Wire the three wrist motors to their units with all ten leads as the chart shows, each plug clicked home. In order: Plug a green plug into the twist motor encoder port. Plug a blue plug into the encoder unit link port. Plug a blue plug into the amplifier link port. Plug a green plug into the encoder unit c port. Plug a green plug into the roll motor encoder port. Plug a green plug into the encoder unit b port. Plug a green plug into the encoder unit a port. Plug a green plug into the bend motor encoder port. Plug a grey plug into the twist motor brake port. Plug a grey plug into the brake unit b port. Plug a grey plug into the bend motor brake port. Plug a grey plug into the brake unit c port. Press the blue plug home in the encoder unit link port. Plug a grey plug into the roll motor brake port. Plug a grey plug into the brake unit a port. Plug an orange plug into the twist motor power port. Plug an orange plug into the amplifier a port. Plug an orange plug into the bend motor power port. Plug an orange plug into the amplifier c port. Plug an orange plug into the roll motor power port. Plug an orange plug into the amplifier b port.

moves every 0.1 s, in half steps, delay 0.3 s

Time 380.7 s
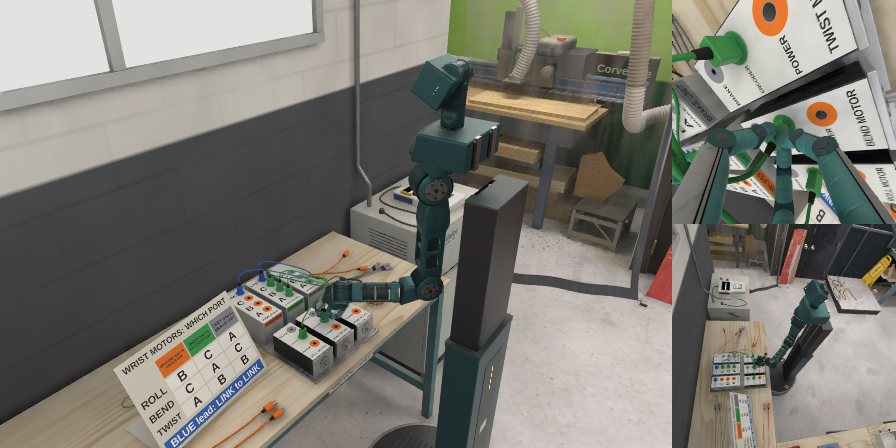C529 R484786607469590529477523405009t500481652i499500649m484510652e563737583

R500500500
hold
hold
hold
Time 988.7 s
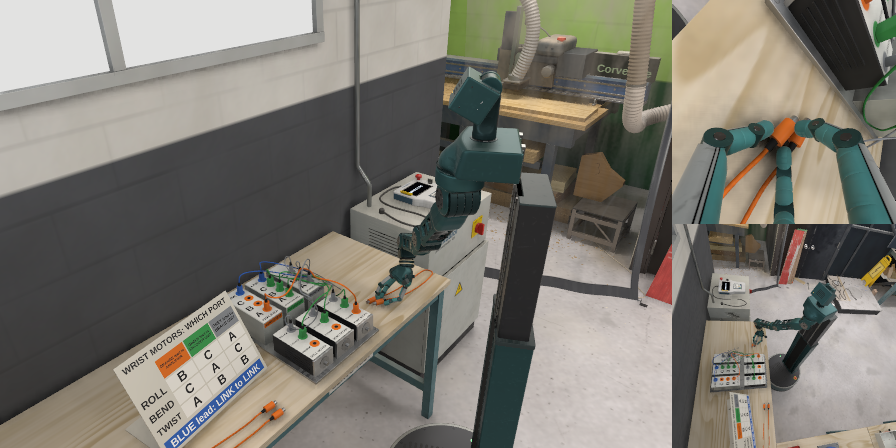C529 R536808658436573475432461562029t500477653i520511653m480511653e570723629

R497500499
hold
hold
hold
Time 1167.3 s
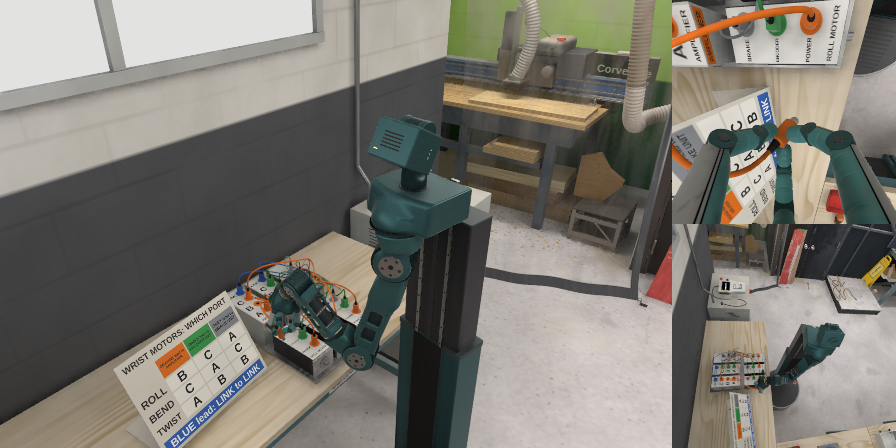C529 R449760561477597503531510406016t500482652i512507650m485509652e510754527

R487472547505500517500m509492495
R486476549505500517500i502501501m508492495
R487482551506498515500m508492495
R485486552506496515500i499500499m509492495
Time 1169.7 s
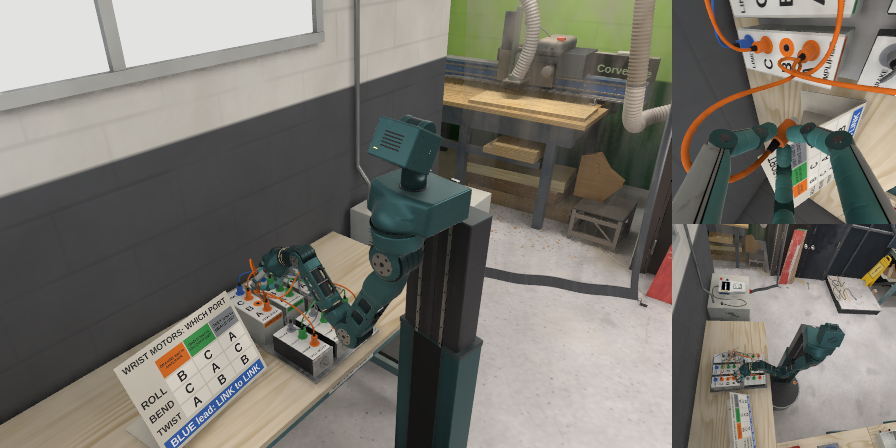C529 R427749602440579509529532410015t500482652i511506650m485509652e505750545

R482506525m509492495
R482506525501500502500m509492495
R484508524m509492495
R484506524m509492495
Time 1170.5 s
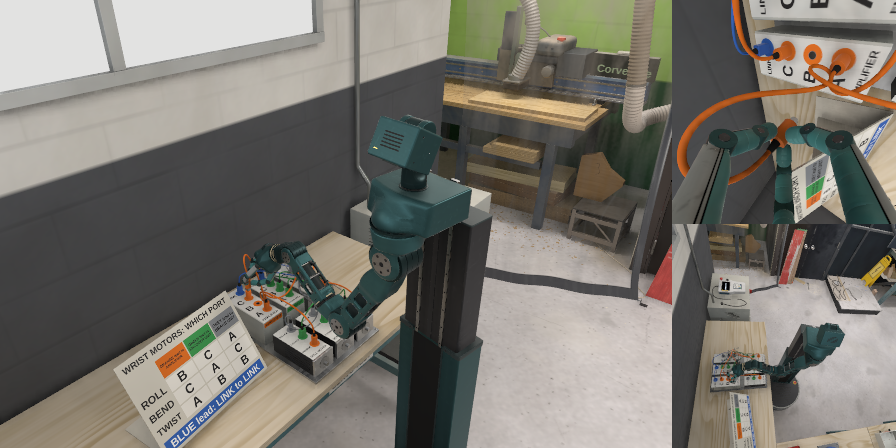C529 R419751612438578508529533410014t500482652i510506648m485509652e501746551

Rm509492495
Rm509492495
Rm509492495
Rm509492495
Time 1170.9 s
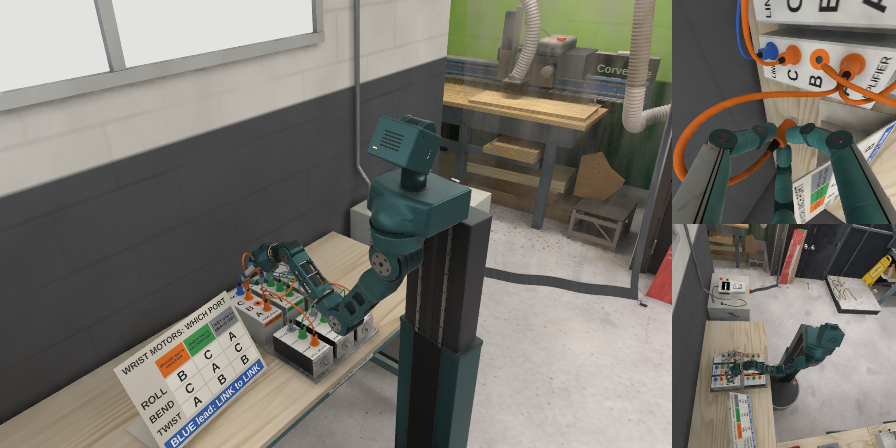C529 R417752615438578508529533410014t500482652i510506648m485509652e499745552

Rm509492495
Rm509492495
Rt500507497i499500500m509495496
hold
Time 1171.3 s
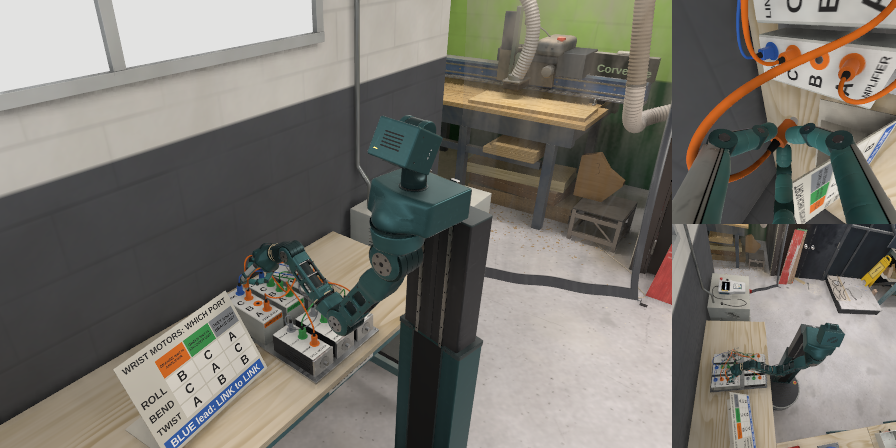C529 R417752614438578509529533410014t500482652i510506648m485509652e499745552

hold
R501502502
R502504506499500498500
R504504509
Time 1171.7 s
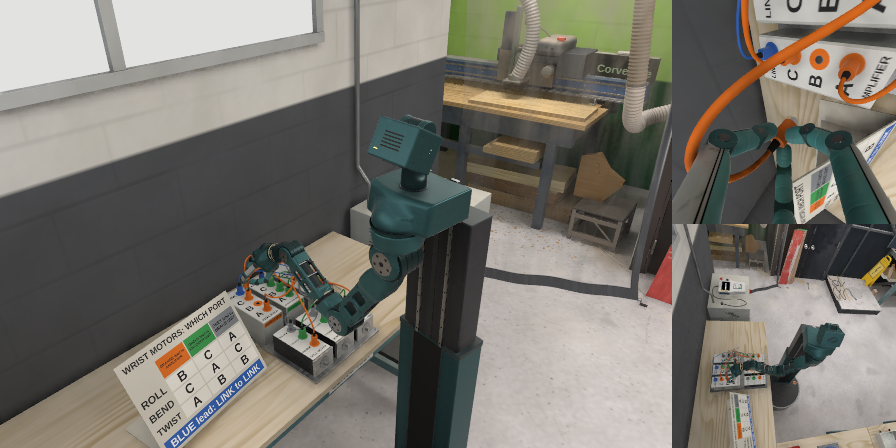C529 R417752614438578509529533410014t500482652i509505648m484509652e499745552

R504504509
R504504509
R506504508501500497500
R506504508
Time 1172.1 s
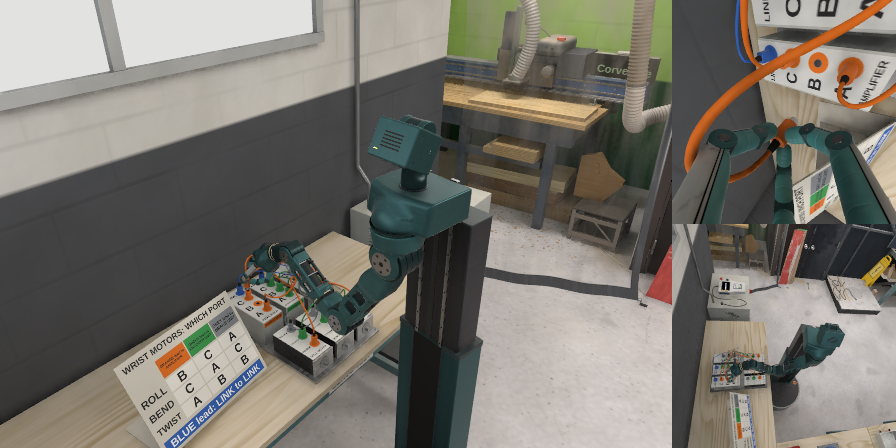C529 R418753616438578508529533410014t500482652i509505648m484509652e499744553

R504506509
R504506509
R506506508501502497500
R506506508
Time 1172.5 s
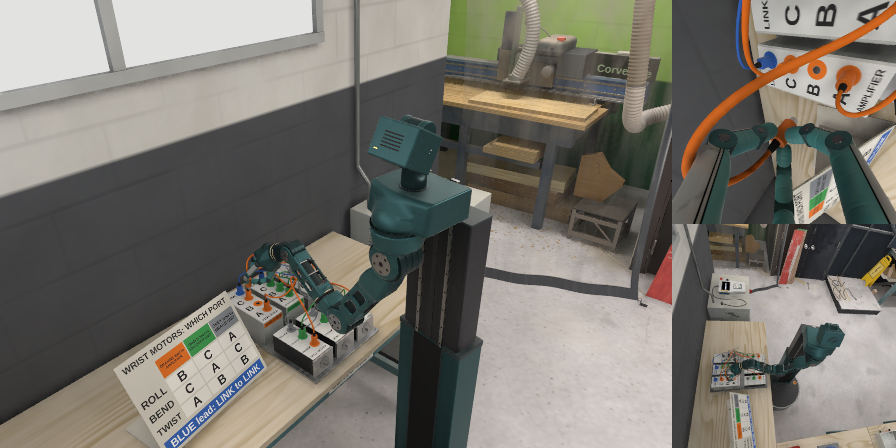C529 R419754618439579509529532410014t500482652i509505648m484509652e500744554

R504506509
R504506509
R505506507
R505506507
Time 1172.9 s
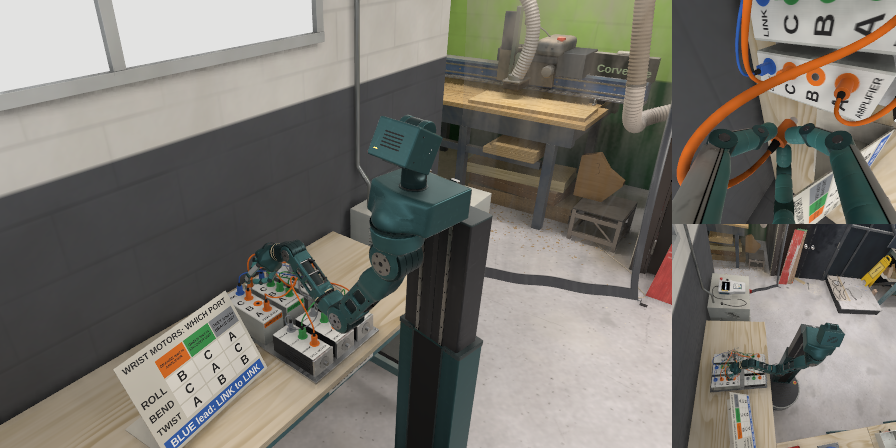C529 R420756620440580510529533410014t500482652i509505648m484509652e500744554

R505508507
R505508507
R502510506499500498500
R502510506
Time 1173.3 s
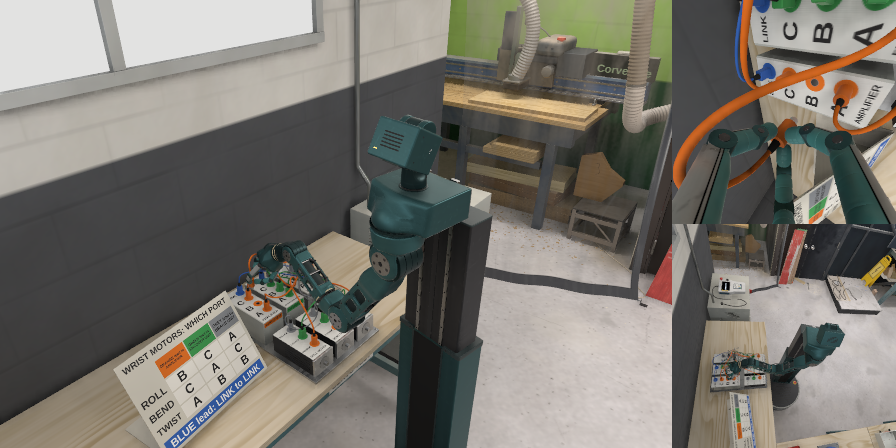C529 R421757621440580510529533410014t500482652i509505648m484509652e500744555

R503508507
R505508507
R505508507
R505508507
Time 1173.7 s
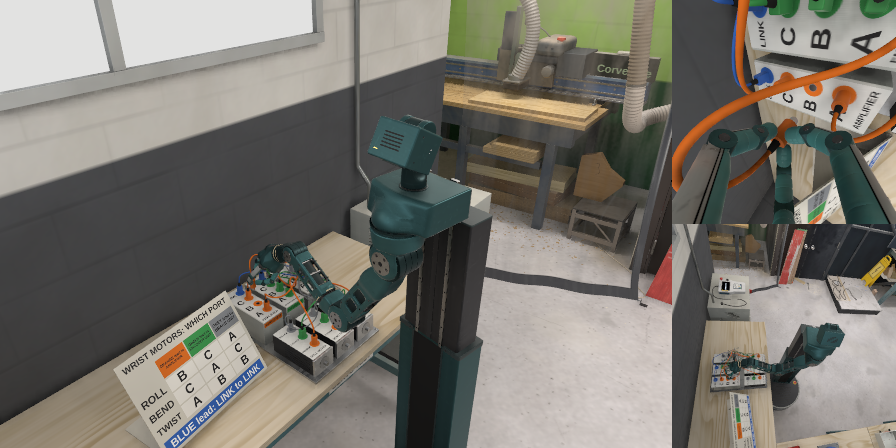C529 R421759623441580509529532410014t500482652i509505648m484509652e500744555

R503508507
R502508506
R502510504
R503512503
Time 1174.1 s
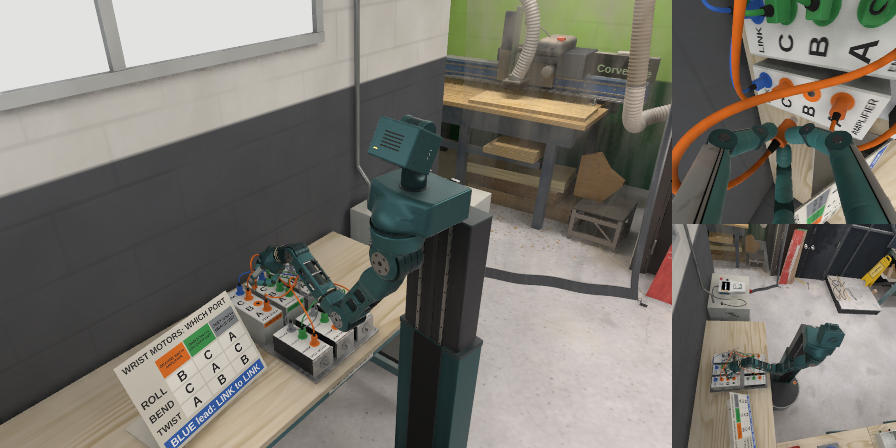C529 R422761624441580509529532410014t500482652i509505648m484509652e501744556

R503510503
R503510503
R502512504
R501510502
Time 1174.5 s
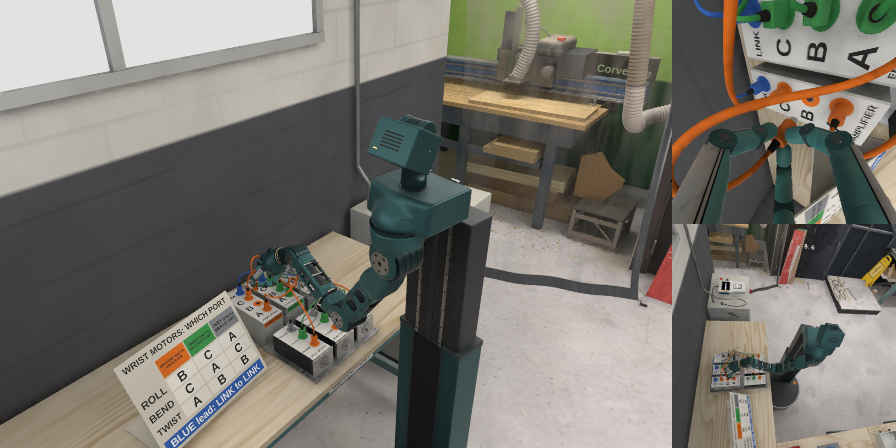C529 R422763625441580509529532410014t500482652i509505648m484509652e502744556

hold
hold
hold
R500502500
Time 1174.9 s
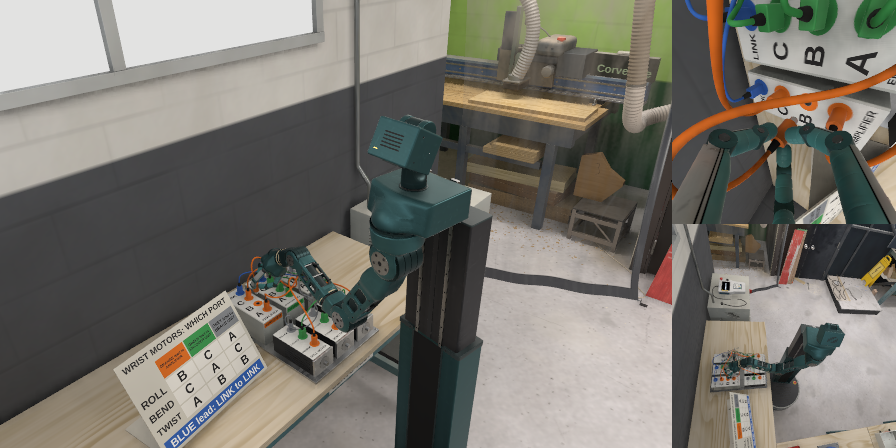C529 R423765626441580509529532410014t500482652i509505648m484509652e502744555

R500506500
R500510500
R500510500499498503500
R502512499
R502512499
R500512500
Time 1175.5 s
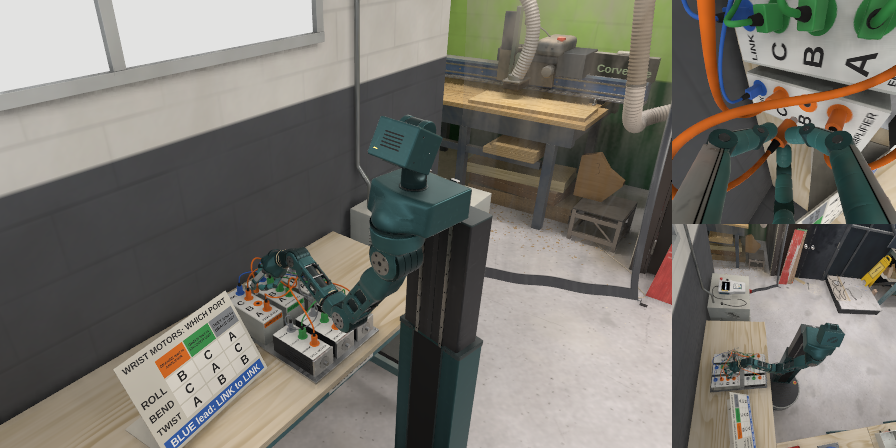C529 R423766626441580509529532410014t500482652i509505648m484509652e502744555

R500512500
R502514499
R503512501499500503500
R503512501
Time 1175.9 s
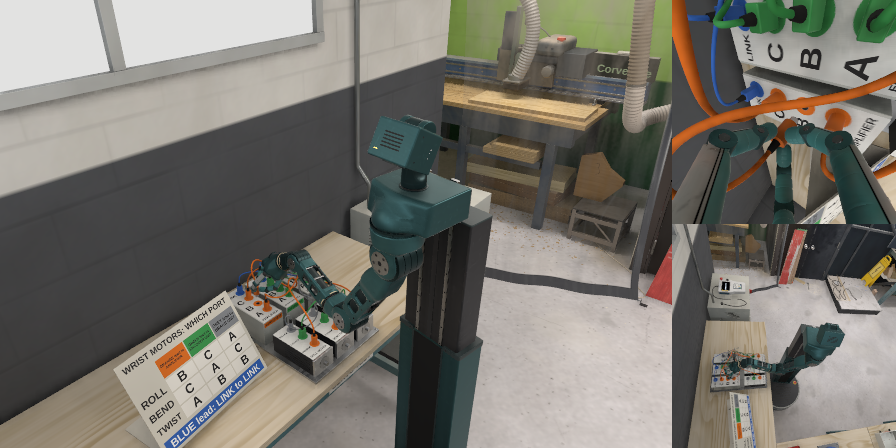C529 R423769626440579508530532410014t500482652i509505648m484509652e503745555

R500510500
R500510500
R500510500
R502510499
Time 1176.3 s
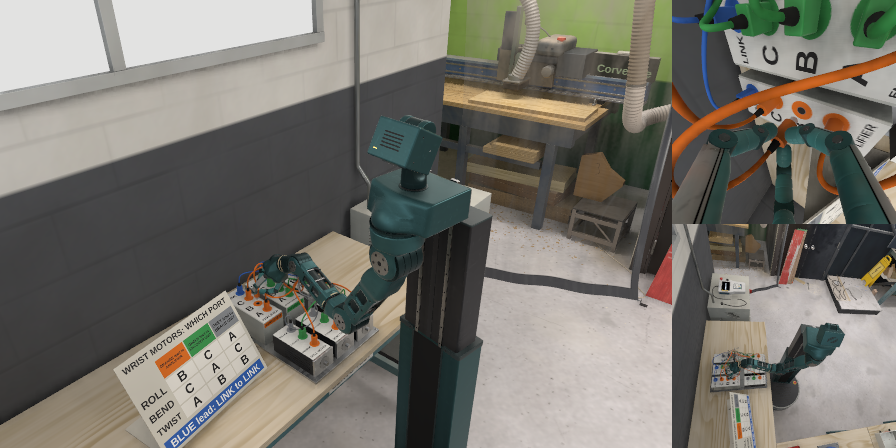C529 R423772626439579508529532410014t500482652i509505648m484509652e504745555

R500508500
R500508500
R500506500500498500500
hold
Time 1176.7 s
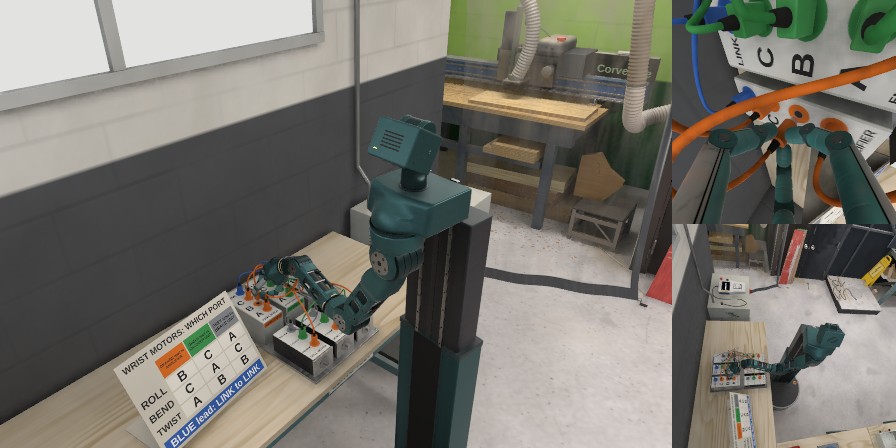C529 R423774626439579508529532410014t500482652i509505648m484509652e504746554

hold
hold
hold
R498500501
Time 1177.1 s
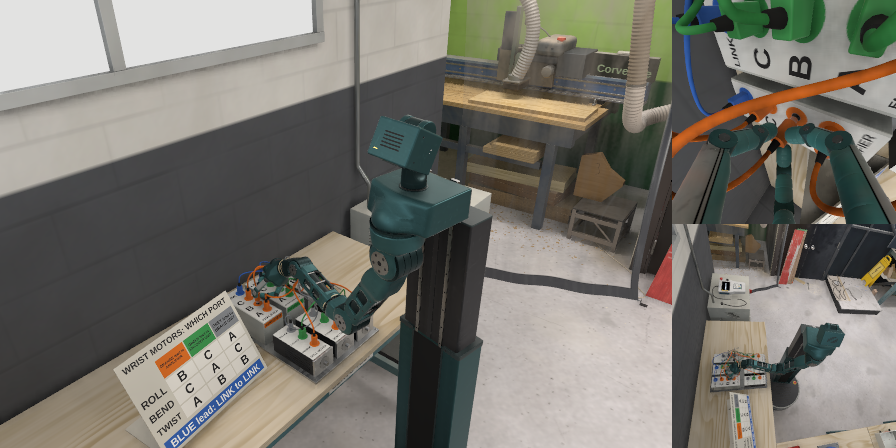C529 R423775626439579507530532410014t500482652i509505648m484509652e504746554

hold
R499502498
R499502498
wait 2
R500500500
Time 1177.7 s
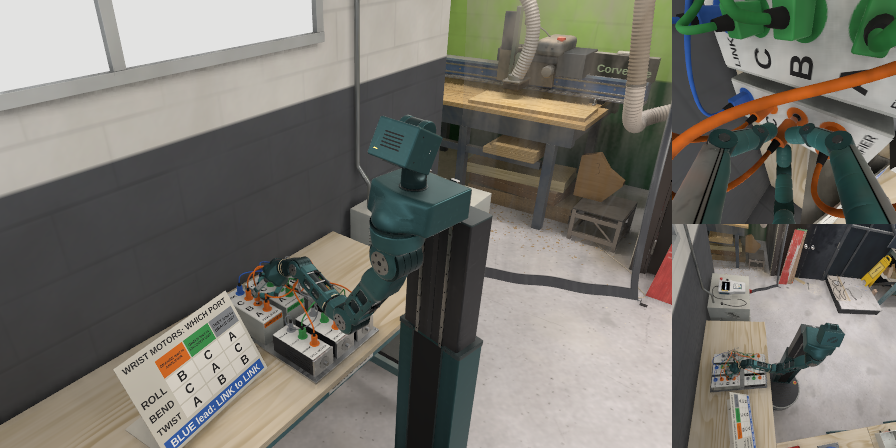C529 R423776626439579507530532410014t500482652i509505648m484509652e504745554

R500502500
R502502499
R502502499
R500502500
R500502500
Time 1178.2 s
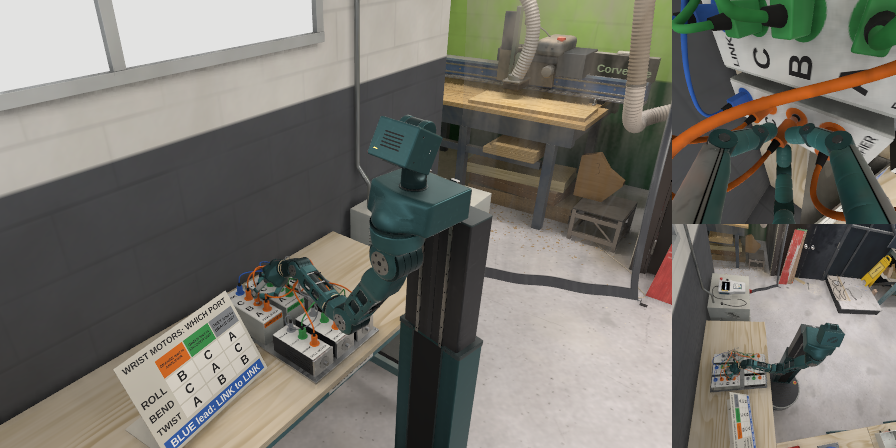C529 R423776626439579507530532410014t500482652i509505648m484509652e504745554

R500502500
hold
R502504499
hold
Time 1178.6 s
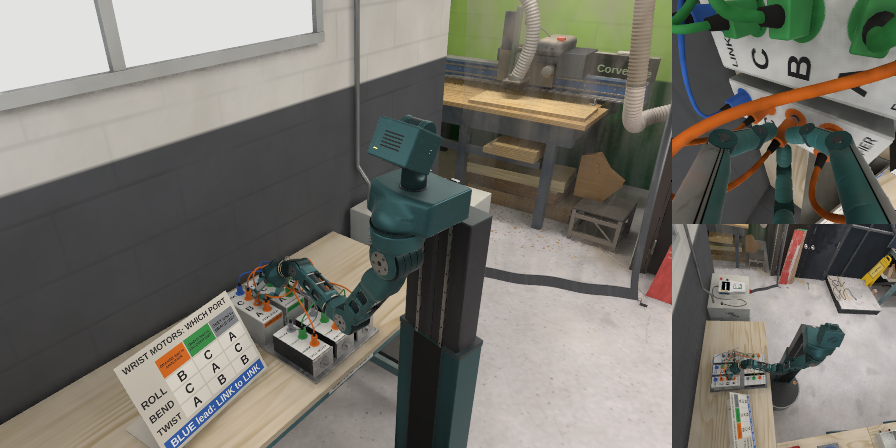C529 R423776626439579507530532410014t500482652i509505648m484509652e504746554

R500504500m510494495
Rt500508497i498499500
R498504501t500507497i499500500
R500504500t500509496i497498499m512493494
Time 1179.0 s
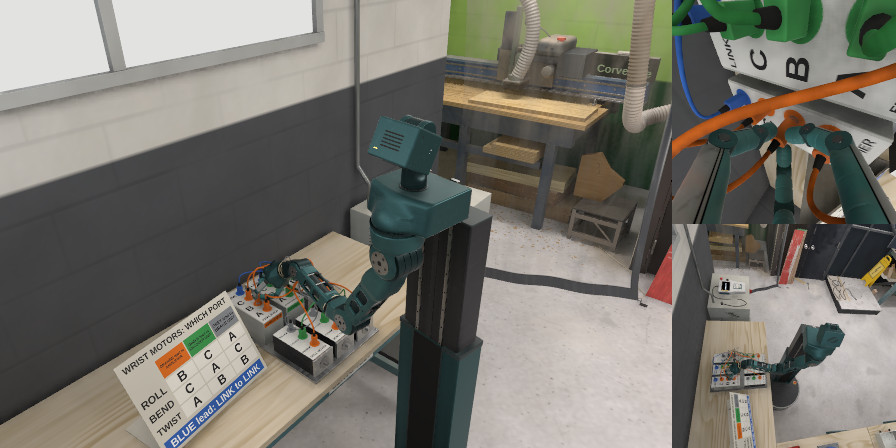C529 R423777626439579507530532410014t500482652i509505648m484509652e504746554

R500506500t500511496i496497498m514492493
Rt500512494i494496496m516491491
Rt500513494i492495495m517490490
Rt500515493i490494494m519489489
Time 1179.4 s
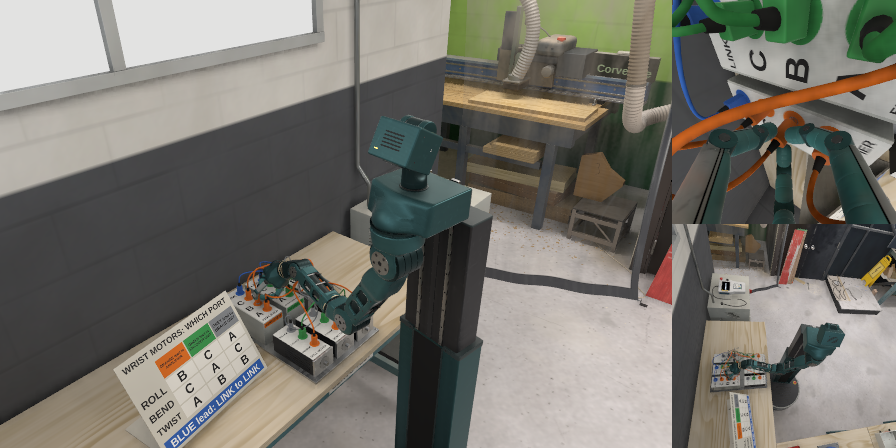C529 R423777626439579507530532410014t500482652i509505648m484509652e504746554

hold
Rt500515492m520489488
Rt500516492i490494494m520488488
hold
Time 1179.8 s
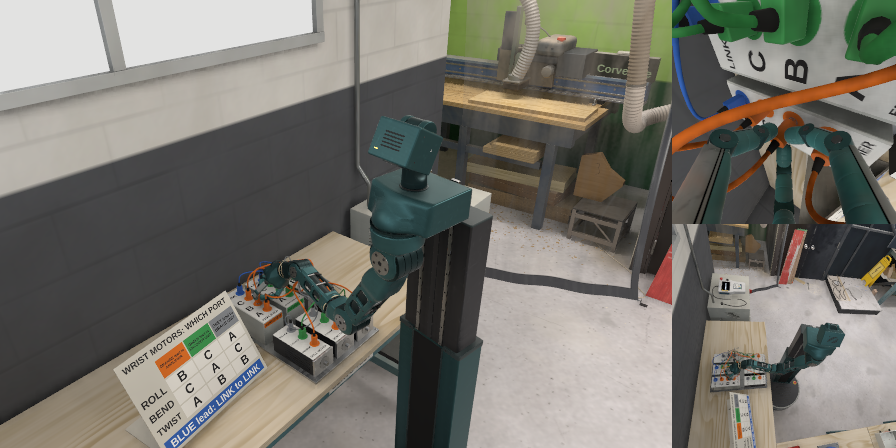C529 R423778626439579507530532410013t500483652i508505648m485509652e504746554

R497504499
R497506499
R497508499
hold
R498506501
R497508499
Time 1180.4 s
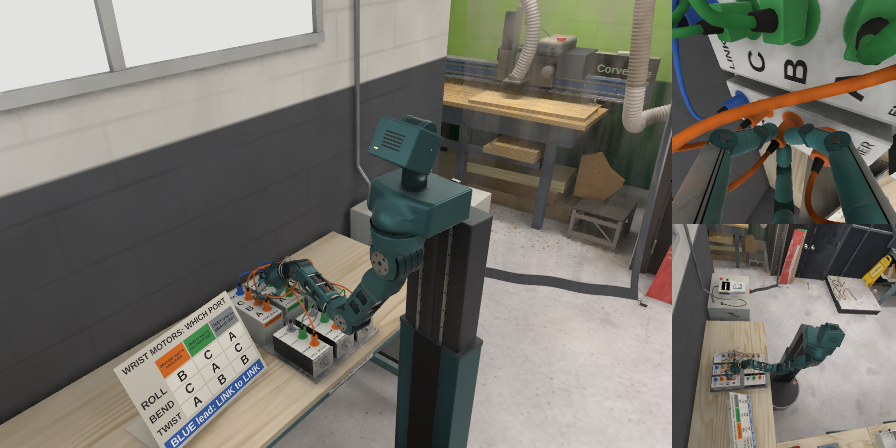C529 R423778626439579508530532410013t500483652i508505648m485509652e504746554

hold
R497508499
R498510501
hold
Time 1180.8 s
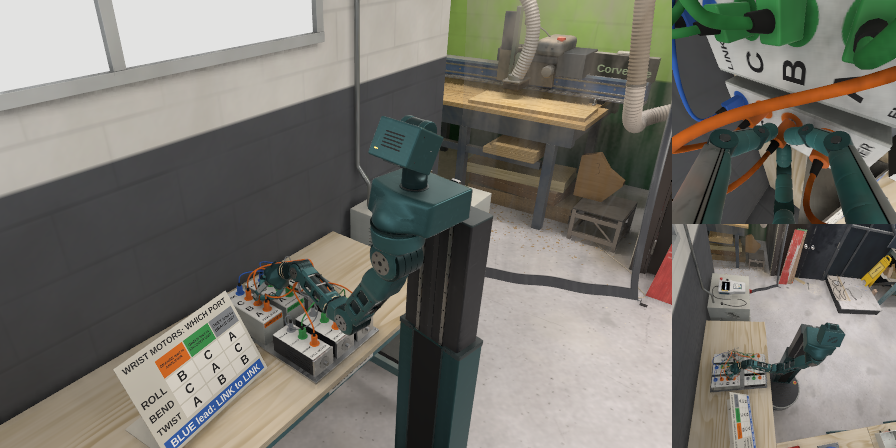C529 R423778626439579508530532410013t500483652i508505648m485509652e504746554

R497512499
hold
R497514499
hold
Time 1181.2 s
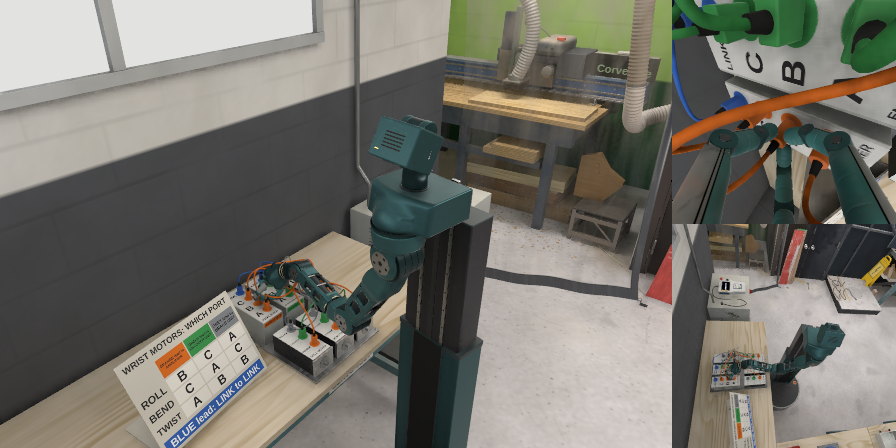C529 R423779626439579508530532410013t500483652i508505648m485509652e504746554

R497516499
R497516499
R497518499
R497518499
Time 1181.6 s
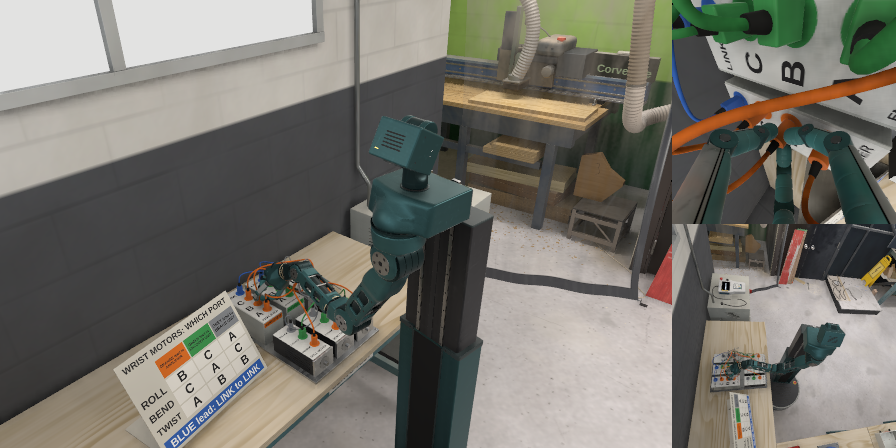C529 R423779626438578508530532410012t500483652i508504648m485509652e504746554

R497518499
R497516499
hold
hold
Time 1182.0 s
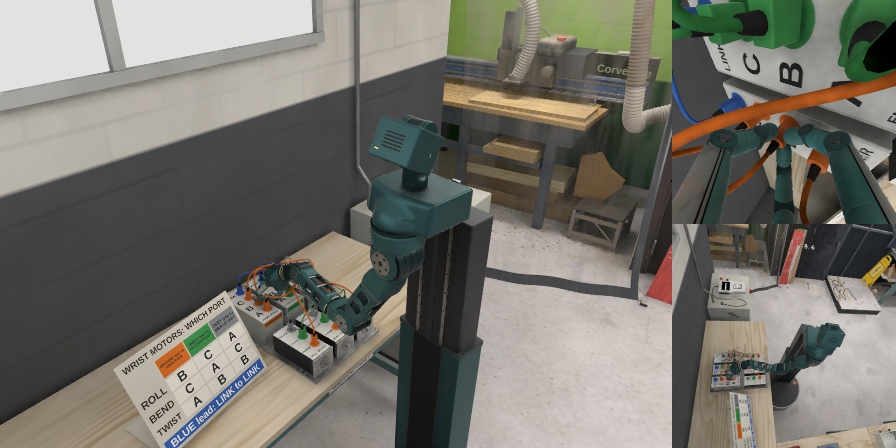C529 R423780626438578508530532410012t500483652i508504648m485509652e504746554

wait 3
R499512498i491495495m520487488
R499508498
R499506498
R500502500m520487488
Rm520487487
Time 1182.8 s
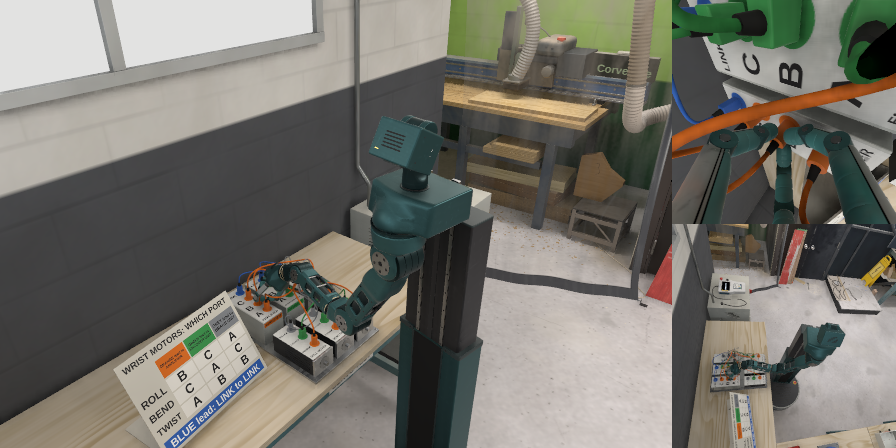C529 R423780626438578508530532410012t500483652i508504648m485509652e505746554

R500500500m520487487
R499498498i490495494m520487488
Rt500514493i493497496m517488490
Rt500511495i496498498m514490492
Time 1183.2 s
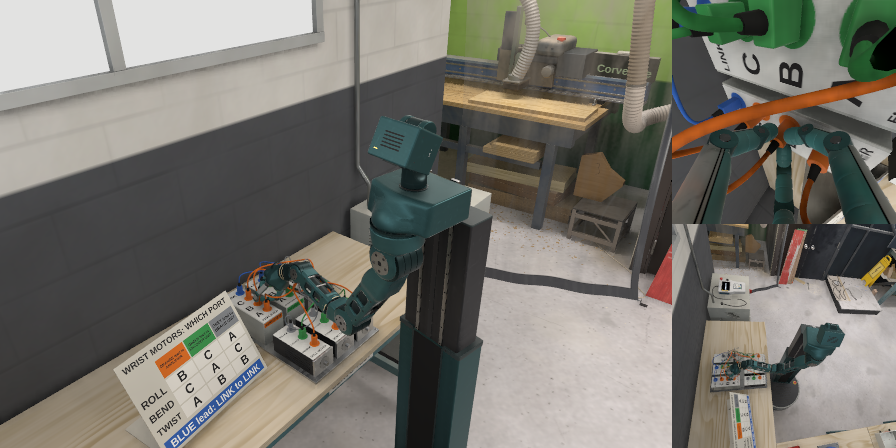C529 R423780626439579507530532410012t500483652i508504648m485509652e505746554

Ri496499498m514490492
Rm514490492
R500498500m514490492
Ri496498498m514490492
Ri496498498m514490492
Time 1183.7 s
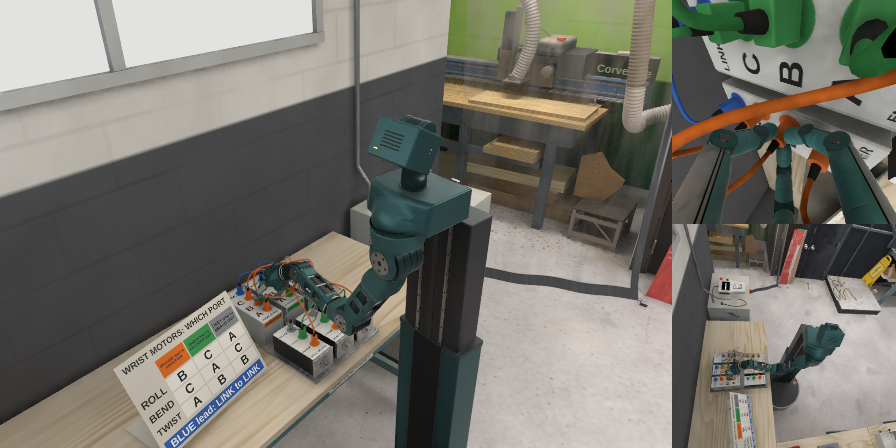C529 R423780626439579507530532410013t500483652i508505648m484509652e504746554

Ri496498498m514490492
Ri496498498m514490492
Ri496498498m514490492
Ri496498498m514490492
Ri496498498m514490492
Ri496498498m514490492
Ri496498498m514489492
Rt499512494i495498497m515489491
R499496498t499514493i493497496m517488490
Rt499516492i491496494m519487488
R499494498t499516492i490495494m520486487
R500492500i490495494m520486487
Rt499516492i491496495m519486488
R500492500t499516492i491496495m519486488
Ri491496494m519486487
Ri491496494m519486487
Ri491496494m519486487
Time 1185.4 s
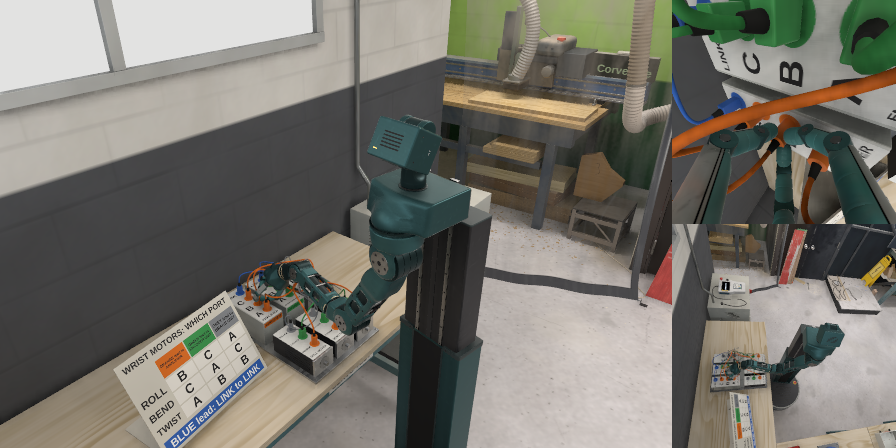C529 R423780626440579507530531410012t500483652i508504648m485509652e504746554

Rt499516491i491496495m519486487
Rt499516491i491496495m519486487
Rt499516491i491496495m519486487
Ri491496495m519486487
